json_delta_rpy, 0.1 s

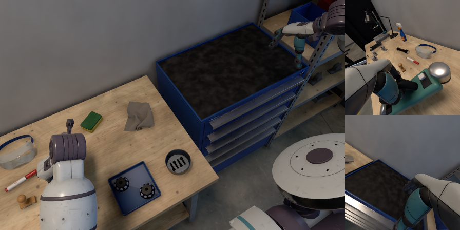R 591 -321 329, 0 0 -100, 100 0 0, 119, tips 21 -13 152, 30 130 154, 6 130 155. L 624 618 193, 10 -16 -98, -24 -96 13, 0, tips 20 -52 150, 29 -63 152, 5 -60 151. Camera 121 438 1032, 51 -26 -82, -49 -87 -3

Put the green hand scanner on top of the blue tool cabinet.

{"right": {"position": {"x": 0.0, "y": -0.1, "z": 0.0}}, "left": {"position": {"x": 4.8, "y": -14.9, "z": 4.6}, "rotation": {"roll": -0.5, "pitch": 0.2, "yaw": -1.0}, "index": {"index_x": -0.6, "index_y": 3.4, "index_z": -1.6}}}
